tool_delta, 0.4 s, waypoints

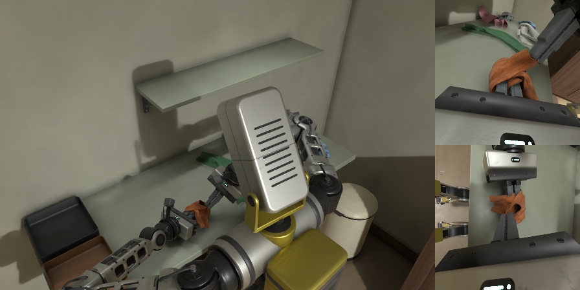R -23 836 797, -55 84 -6, -72 -43 55, 2. L -65 886 810, 59 28 76, 79 0 -61, 4. Base. Camera 917, 0 60 80, 100 0 0

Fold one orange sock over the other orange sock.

R499491506500500500501 L500500500500500500496
